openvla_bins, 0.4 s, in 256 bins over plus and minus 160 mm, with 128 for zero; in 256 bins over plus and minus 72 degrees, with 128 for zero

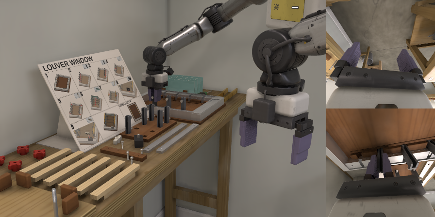R -33 -43 1517, 0 96 28, 88 13 -45, 14. L 197 68 670, 0 96 28, 66 21 -72, 94. Base. Camera 453, 0 -96 -28

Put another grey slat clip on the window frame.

128 128 128 128 128 128 91 128 128 128 128 128 128 255 128 128 128
